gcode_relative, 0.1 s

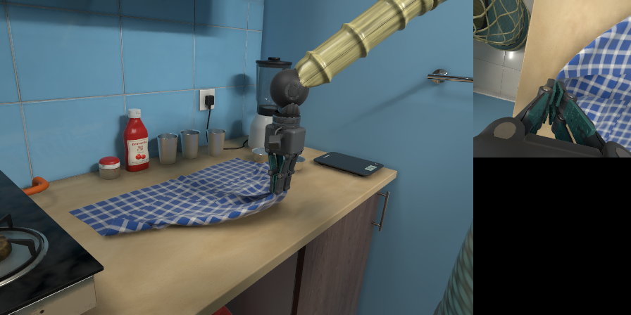R 589 -243 919, 0 -1 -100, 100 -1 0, 2. Camera 177 389 1233, 63 -71 -32, -74 -67 5

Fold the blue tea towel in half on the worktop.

G91 G1 X-6.6 Y-0.2 Z-20.0 A0.0 B0.0 C0.0 S0.0
